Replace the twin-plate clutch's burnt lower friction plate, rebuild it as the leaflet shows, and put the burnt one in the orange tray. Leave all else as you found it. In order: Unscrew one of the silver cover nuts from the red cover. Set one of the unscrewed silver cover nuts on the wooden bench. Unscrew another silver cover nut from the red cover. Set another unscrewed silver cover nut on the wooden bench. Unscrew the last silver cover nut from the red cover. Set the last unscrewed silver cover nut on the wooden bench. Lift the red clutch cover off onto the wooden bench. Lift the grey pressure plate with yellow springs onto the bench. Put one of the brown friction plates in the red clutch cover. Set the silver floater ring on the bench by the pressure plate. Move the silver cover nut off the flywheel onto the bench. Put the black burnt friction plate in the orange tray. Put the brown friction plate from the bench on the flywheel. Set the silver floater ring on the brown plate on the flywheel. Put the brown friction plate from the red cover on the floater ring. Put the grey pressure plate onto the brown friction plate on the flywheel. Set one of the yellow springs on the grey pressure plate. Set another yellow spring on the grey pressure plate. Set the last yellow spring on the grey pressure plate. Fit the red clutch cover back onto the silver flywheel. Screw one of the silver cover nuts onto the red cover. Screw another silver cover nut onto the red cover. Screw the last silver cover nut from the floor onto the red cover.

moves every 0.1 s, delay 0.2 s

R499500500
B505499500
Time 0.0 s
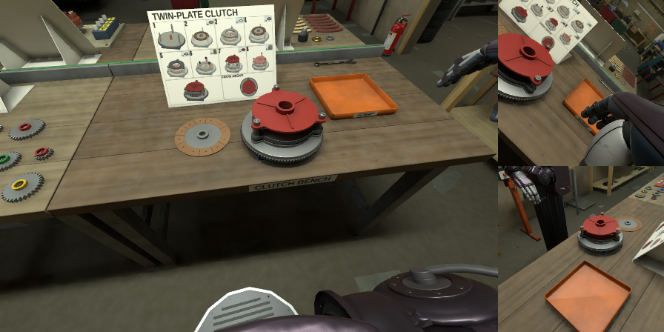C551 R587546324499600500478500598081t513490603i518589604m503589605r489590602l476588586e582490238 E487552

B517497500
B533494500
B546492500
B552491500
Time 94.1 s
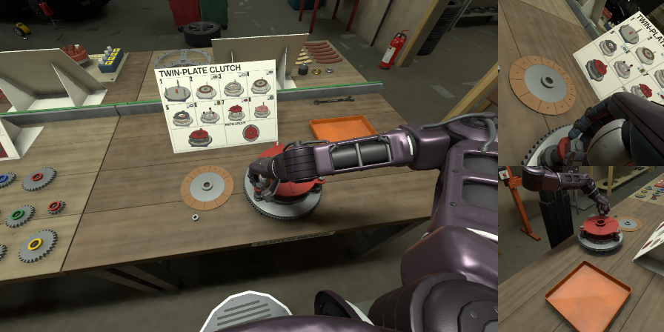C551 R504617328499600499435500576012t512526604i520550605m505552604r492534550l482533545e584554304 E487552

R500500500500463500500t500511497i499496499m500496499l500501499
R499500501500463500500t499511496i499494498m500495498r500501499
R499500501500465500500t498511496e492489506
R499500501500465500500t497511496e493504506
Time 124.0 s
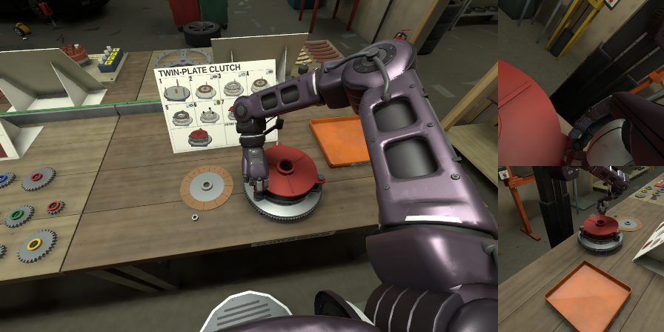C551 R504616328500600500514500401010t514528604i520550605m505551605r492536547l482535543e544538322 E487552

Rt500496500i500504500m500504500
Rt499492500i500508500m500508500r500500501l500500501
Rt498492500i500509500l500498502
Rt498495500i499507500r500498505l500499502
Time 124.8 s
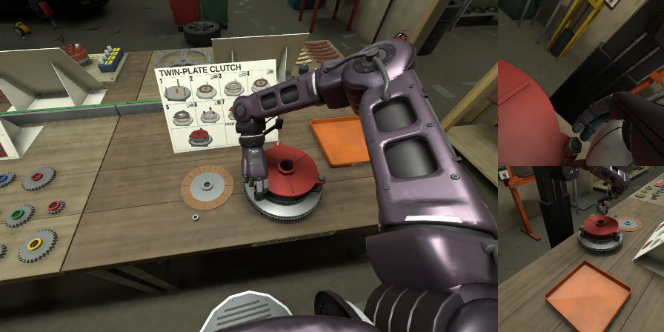C551 R504616328501600500514500401030t513518604i520561605m505560605r492534551l482534546e545538322 E487552

Rr500500503l501499503
hold
R499499499501502500500l500500501
R499500499501517500500
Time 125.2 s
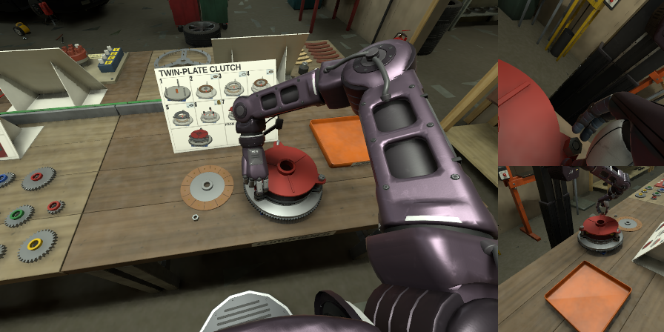C551 R504616328501600500514500401029t513519604i520560605m505560605r492533555l482533550e545538322 E487552

R499500498500535500500
R500500498500545500500
R500499499500547500500e546514488
R499499499500548500500e551522484
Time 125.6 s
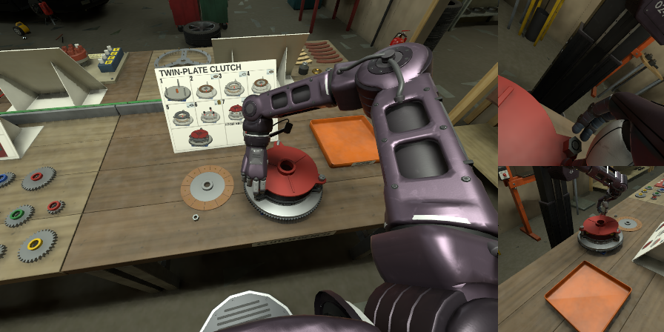C551 R504616328501600500482500402029t513519604i520560605m505560605r492533556l482533550e550538321 E487552

R499499499500548500500e546516482
R499499499500548501500e539502481
R499499499500548501500e536498480
R500500499501548500500e530494481
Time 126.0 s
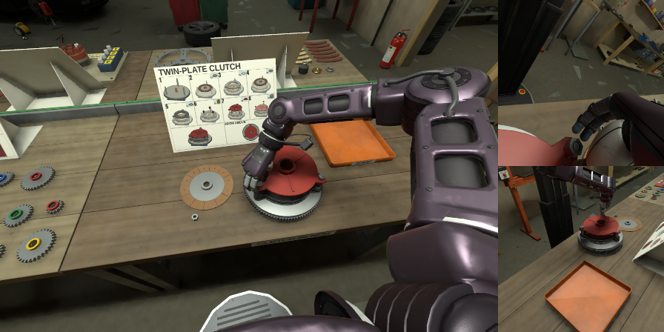C551 R503615328501600499419501441029t513519604i520560605m505560605r492533556l482533550e571543313 E487552

R500500499501548500500e521489484
R499500499500541500500e510482490
R498498498500533501500e503481495
R498499497500528500500e505494496
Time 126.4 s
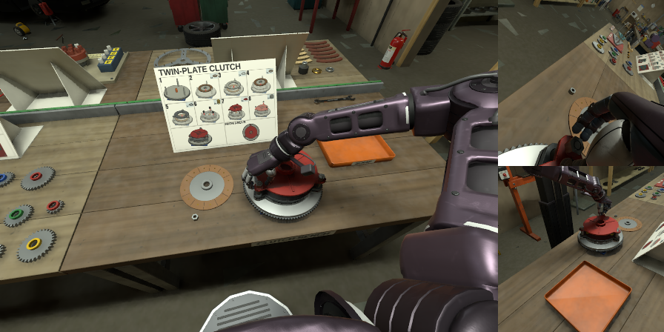C551 R504615328501600499400501502029t513519604i520560605m505560605r492533556l482533550e579538307 E487552

R498500497499529500500e515518492
R499501499500536500500e519538490
R500500501501543500500
R500498502501547500500
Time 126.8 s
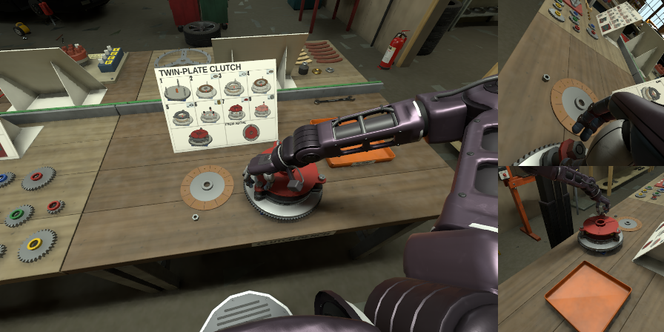C551 R504616327501600498407501538029t513519604i520560605m505560605r492533556l482533550e582540306 E487552

R499499501501548500500e485517511
R498499500501549500500e474510519
R498500500501547500500e463498525
R497501499500543500500
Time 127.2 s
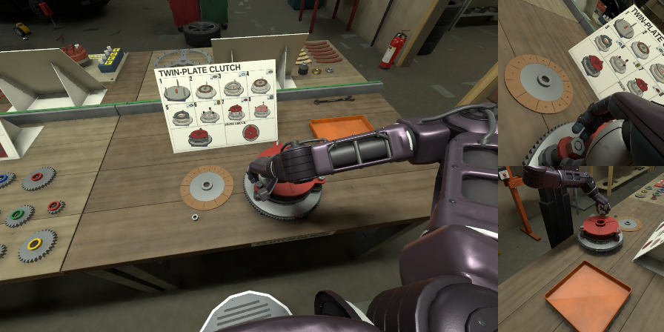C551 R504616327499600499457501590029t513519604i520560605m505560605r492533556l482533550e579553308 E487552

R498500499500539499500e434442528
R500499500500529498500e441442519
R502498502501515497500e468467507
R502499500e491491501
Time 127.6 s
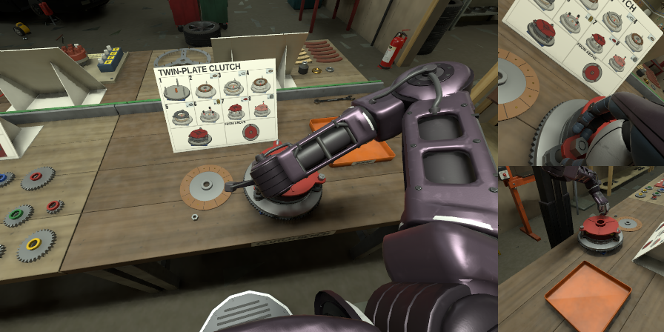C551 R503616327498600500509501600029t513519604i520560605m505560605r492533556l482533550e558537318 E487552

R503500500500501499500
hold
Rt500506500i500494500m500495500
R498499499t500510500i500490500
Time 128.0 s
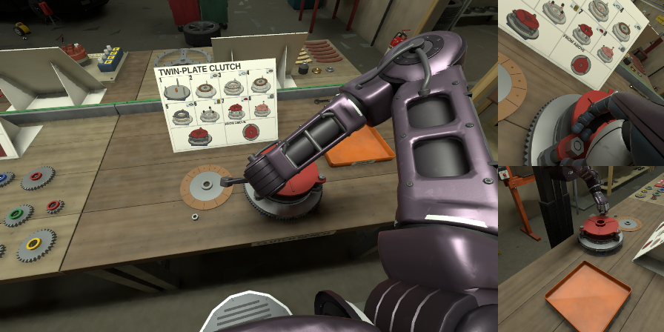C551 R504615328499600500513500599029t513519604i520560605m505560605r492533556l482533550e555534319 E487552

Rt499504500i500493500m500495500
Rt499503500i500496500m500494500
Rt500501500i499500500m500499500
Rt501506498i499498499m500498498r500501498
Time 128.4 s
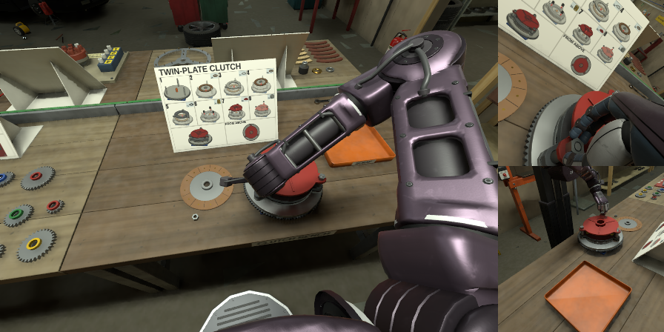C551 R504615328499600500513500599016t513525604i520552605m505555605r492533556l482533550e556534319 E487552

Rt501505498m500499498r500500497l501500498
Rt500504499
Rt500504499m500498499r500500498
Rt500506498i500497499m500497499r500500498l500500498
Rt500507498r500500498
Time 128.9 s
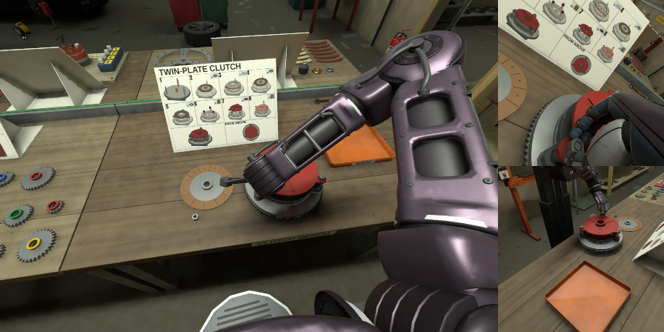C551 R504615328499600500513500599014t513527604i519552605m505553604r492534553l482533548e556534319 E487552

Ri500496499m500496499r500500498l500500498
R499499499500489500500t501507498r500500498l500501498
R500499499500472500500t501508498r500500498
R500499499500461500500r500501498l500501498e539500486
R500499499500457500500t500509498m500496499e548510481
R500500499500456500500t498510497i499496499r500501499e549518477
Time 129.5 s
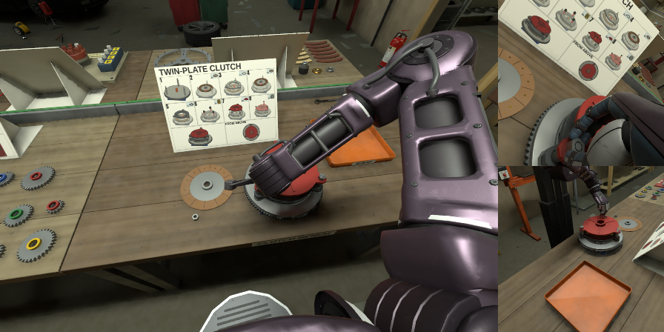C551 R504615328499600499488501599011t514528604i520550604m505552604r492534549l482534545e564534316 E487552

R500500500500456501500r499501499l500501499e544518476
R500500500500456501500t498511497i499495499m500494498e532512480
R499500500500456500500e519503487
R499499500500461501500r500501499e506495494
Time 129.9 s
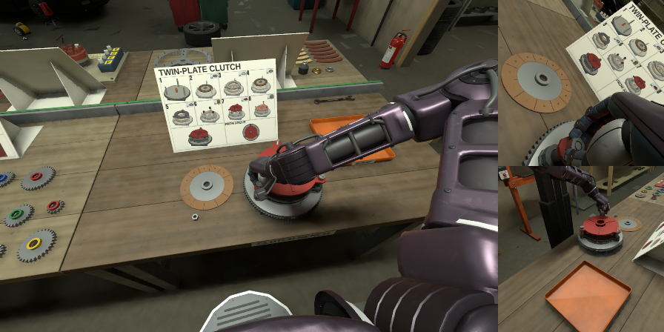C551 R504616327500600499433501574010t514529604i520550605m505552605r492535548l482535543e580540307 E487552

R498499500500468501500e495483501
R498500500500473501500e487478505
R498500501500475500500e492492504
R498499501501473500500e503517501
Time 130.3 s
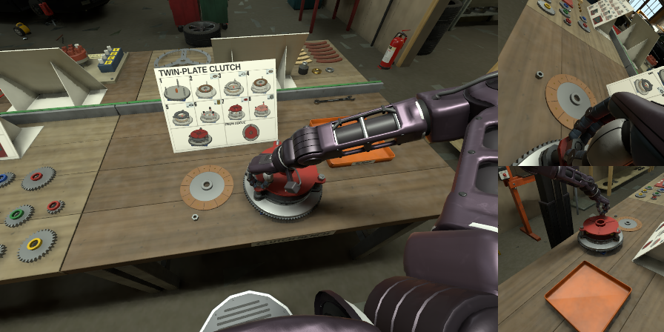C551 R504616327501600499405501531010t513528604i520549605m506552605r491536547l482536543e579535307 E487552

R498499500500469500500e509533500
R499500500500465501500t498512496m499496499
R498500500499461501500
R498500500500457500500
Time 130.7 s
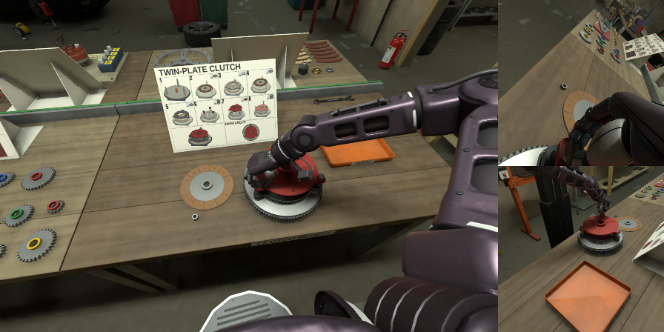C551 R504616328501600499400501491010t514528604i520549605m506551605r491536547l482536543e580544308 E487552

R497500500500456500500e475510516
R497500500500455500500e470504518
R497499500500456500500t497511496i500497499e467501517
R497499499500456499500e464495516
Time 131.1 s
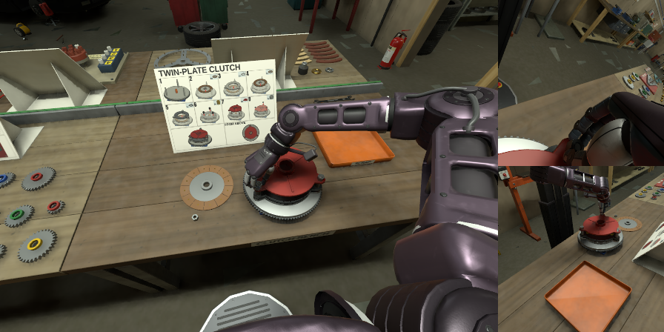C551 R504616328501600500418500443010t514528604i520549605m505551605r491536547l482536543e574549312 E487552

R497499499500456499500e459487516
R497499499500456499500t496512496e456482514
R497499499500455499500e452475511
R497499499500464499500e459475506
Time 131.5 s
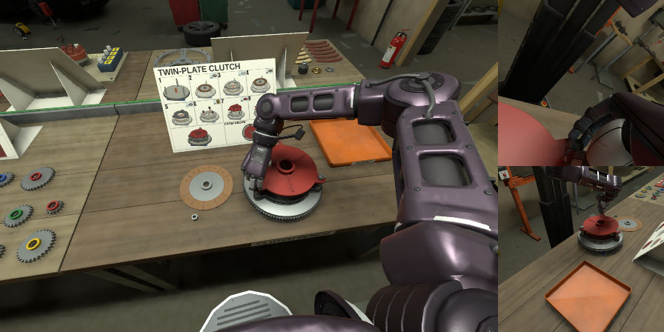C551 R504615327500600500474500404010t514528604i520549605m505551605r491536547l482536543e555544320 E487552

R497499498500480499500e475484502
Re491494500
Rt495511496
hold
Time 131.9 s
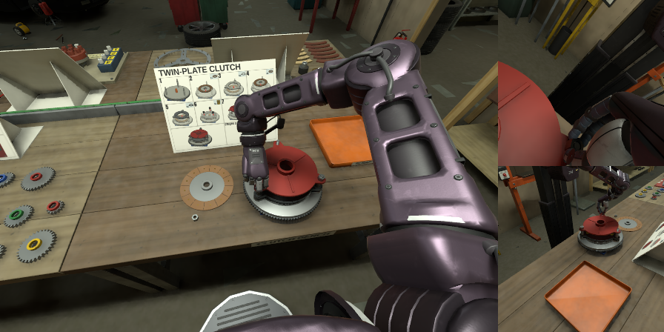C551 R504615328501600500514500401010t514528604i520550605m505552605r491536547l482536543e545537321 E487552

Rt496509497m500496499
Rt498503499i500499500m500499500
Rt500499500i500501500m500501500
Rt500497500i500503500m500503500
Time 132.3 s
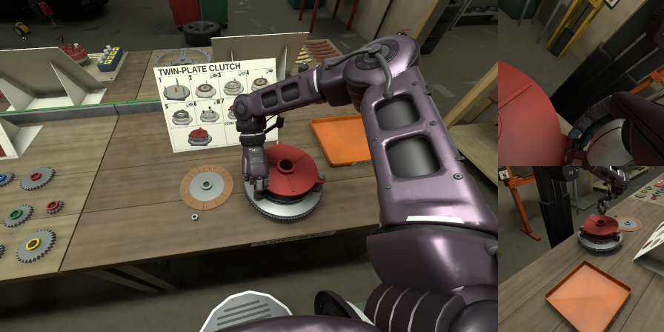C551 R504615328501600500514500401011t514528604i520550605m505552606r491536547l482536543e545536321 E487552

Rt500496500i500505500m500505500
Rt499492500i500509500m500507500r500498502l500500502
Rt498492500i499508500r500498505l500498504
Rt499495500i499505500r500498505l501497504
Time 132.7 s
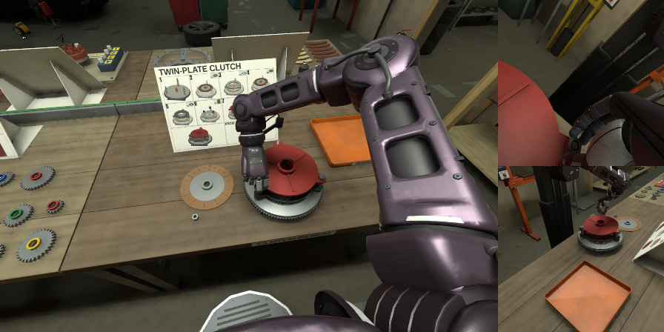C551 R504615328501600500514500401019t514524604i521554605m505556606r491536547l482536543e545536321 E487552

Rt499499500r500500503l501498504
Rr500500502l500500502
Rr500500502l500500502
hold
Rr500500502
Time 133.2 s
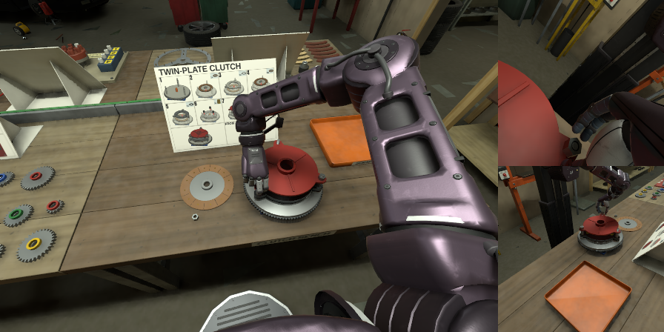C551 R504615328501600500514500401030t513518605i520560605m505560606r492534553l482533548e545536321 E487552

Rl500500501
hold
Rr500500501
R499500499500508500500
R499500499500526500500
R500500499500541500500
R500500499500547500500e543511491
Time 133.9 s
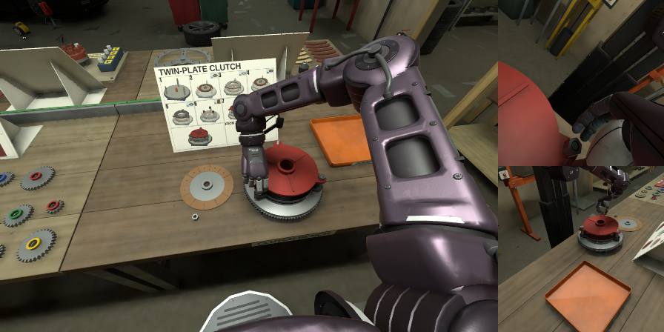C551 R504615328501600500506500400029t513518605i520560605m505560606r492534556l482533550e548537321 E487552

R500499499500548500500e549518487
R500499499500548500500e549518483
R499500499501548501500
R499499499501548501500
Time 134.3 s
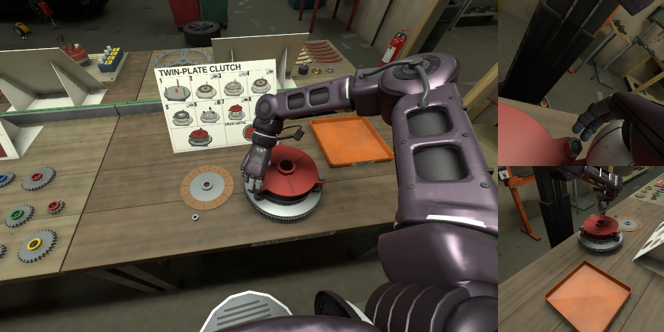C551 R504616328501600499443500418029t513518605i520560605m505560606r492534556l482533550e566544316 E487552

R499499499500548500500e531496481
R500500499500548500500e526494482
R500500499500545500500e517487487
R499498498500537501500e506480493
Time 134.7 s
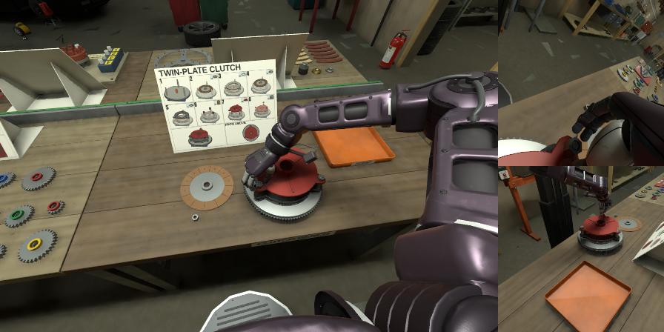C551 R504615328501600499404501472029t513518605i520560605m505560606r492534556l482533550e578542309 E487552

R499499497500531501500e503485495
R498500497500529500500e510507493
R499500498500534500500e517532490
R500500500500541500500e515538492
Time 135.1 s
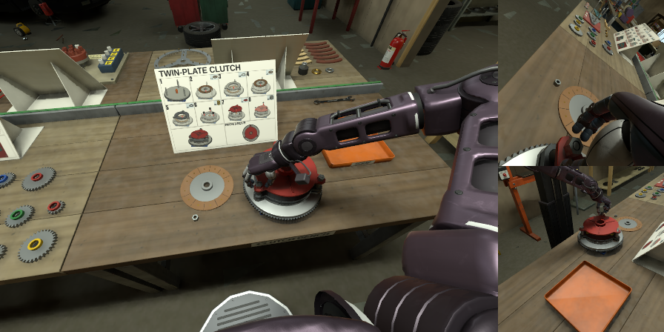C551 R504616328500600499403501523029t513518605i520560605m505560606r492534556l482533550e581538306 E487552

R501499502501546500500
R499499502501547500500
R498499501501548500500e480513516
R498500500501548500500e469506522
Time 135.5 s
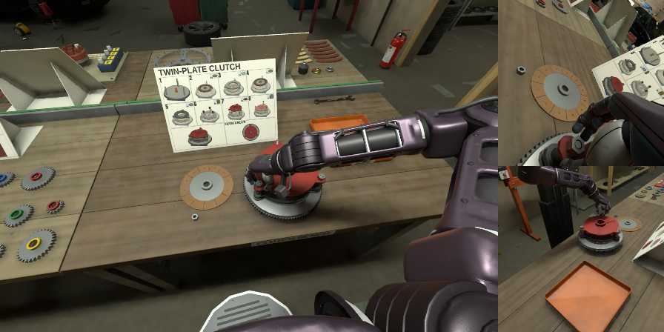C551 R504615328500600499431501572029t513518605i520560605m505560606r492534556l482533550e583550305 E487552

R498500499500544500500e458485528
R498501498500539499500e442455529
R500501500500534498500e437443523
R502498501501522498500e458460511
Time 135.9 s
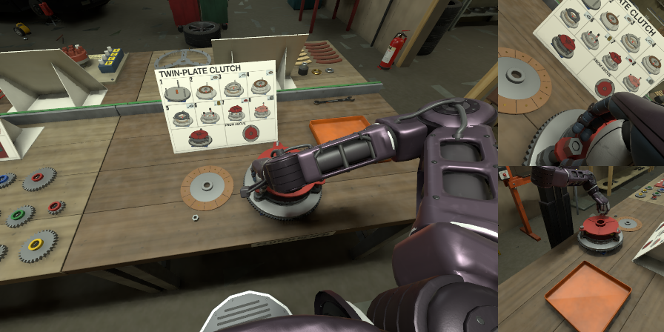C551 R504617327497600499488501599029t513518605i520560605m505560606r492534556l482533550e567546316 E487552

Re483483503
hold
R501500500
Rt500501500m500498500
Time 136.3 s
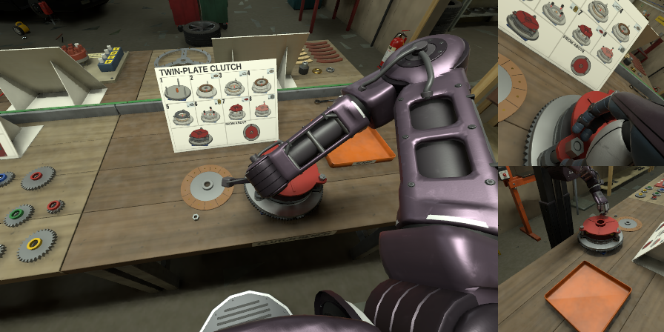C551 R504615328498600500513500599029t513518605i520560605m505560606r492534556l482533550e557535318 E487552

Rt500505500i500490500m500494500
Rt500505500
Rt500505500i500495500m500494500
Rt500504500i500497500m500495500
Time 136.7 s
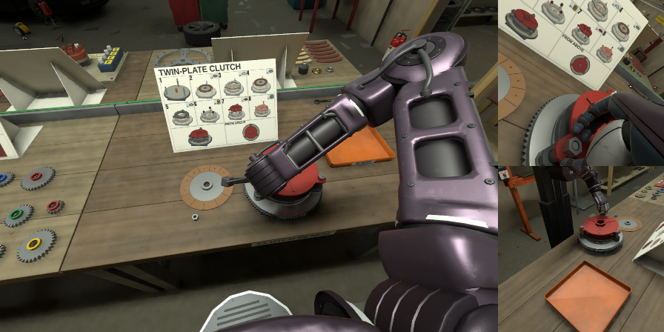C551 R504615328499600500513500599023t513521605i520556605m505556606r492534556l482533550e556535319 E487552

Rt500504500i500499500
Rt500501500m500499500
Rt500505499i499497499m500498499r500500499
Rt501510497i499494498m500495497r500500498l501500498
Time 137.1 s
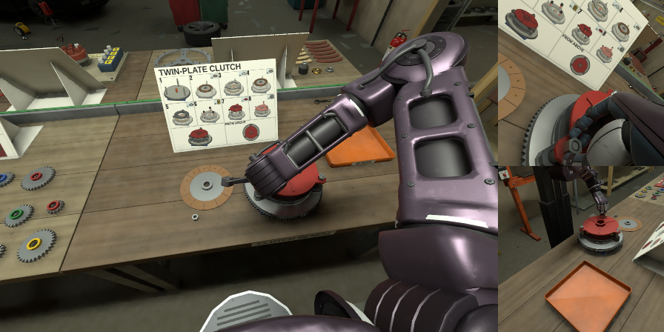C551 R504615328499600500513500599014t513525605i520553606m505551606r492534556l482533550e556534319 E487552

Rt501513496i499493498m500494497r500500497
Rt501512496i499493498
Rt501513496i499492497m500495498r500500498l500500498
Ri499491497r500500498
Rr500500498l500500498
Rm500496499r500500498l501501498
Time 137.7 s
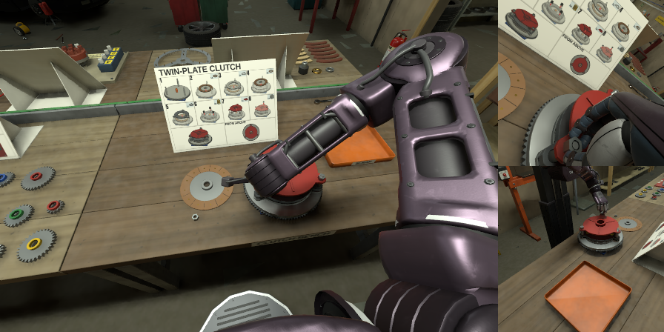C551 R504615328499600500513500599011t513527604i520552605m505549604r492533553l482533548e556535319 E487552

hold
R499499499500496500500r500500498l500500498
R499499499500481500500
R499499499500466500500
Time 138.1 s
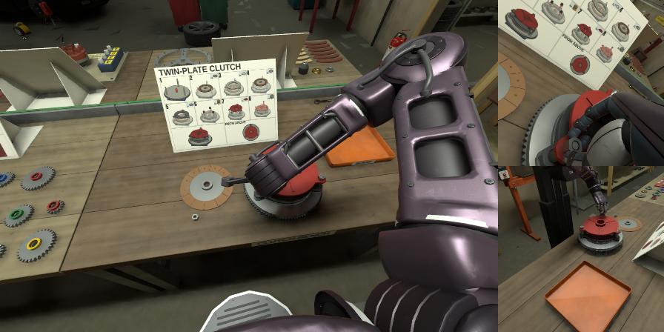C551 R504615328499600500513500599011t513527604i521551605m505549605r492533550l483534545e557534318 E487552

R499499498500458500500e544505482
R499499498500456500500r500501499l500501499e550516478
R499499498500456500500e547519476
R499499498500455500500e538515478
